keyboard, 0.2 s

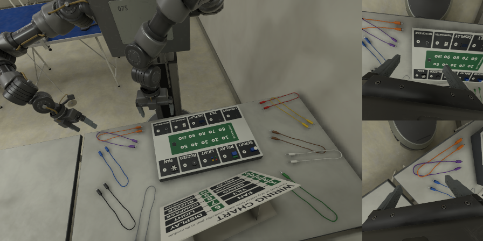R -509 730 485, 38 93 0, 92 -38 -11, 110. L -139 614 469, 0 100 0, 100 0 5, 110. Base. Camera 831, -5 82 57, 100 6 0

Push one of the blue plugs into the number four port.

R> d35 f5 s9 k1 q8
